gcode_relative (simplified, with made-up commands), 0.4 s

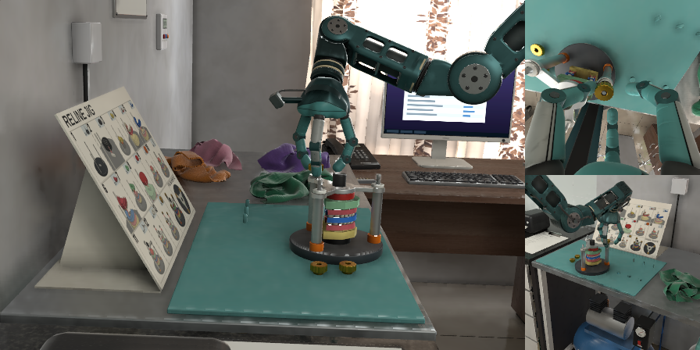R 549 -59 147, 0 0 -100, -26 -97 0, 49, tips 0 -35 153, 27 15 152, -28 16 152. Base. Camera 637 1128 400, 2 -97 -23, -100 -3 3

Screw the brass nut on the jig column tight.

G91 G1 X26.5 Y6.8 Z0.4 A0.3 B0.0 C0.1 S44.4
M100 (thumb) 0.0 2.8 -0.8
